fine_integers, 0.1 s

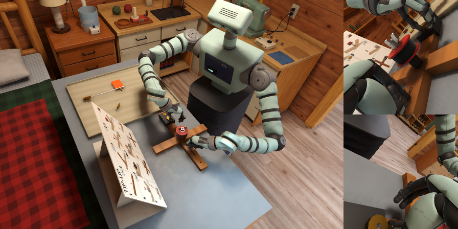R 474 25 54, -1 -1 -100, -70 72 0, 26, tips 10 23 103, 20 62 105, 6 62 105. L 528 179 28, 16 -30 -94, -42 84 -34, 0, tips 18 -37 67, 14 -43 105, 5 -36 63. Base. Camera 1070 494 913, -52 -43 -74, -69 72 7
47441,2498,5417,11817,-28991,18,2619,1026,2339,10273,1988,6216,10529,566,6220,10494,52848,17949,2817,-6957,29322,-5174,0,1757,-3726,6725,1394,-4317,10539,493,-3628,6258,0,0,0

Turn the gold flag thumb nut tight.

48272,1631,5243,11833,-29002,14,3352,1197,1587,10475,1994,6235,10532,570,6239,10499,53009,17955,1531,-6999,29418,-4913,0,1756,-3737,6718,1315,-4684,10601,491,-3606,6257,12,-7,-1
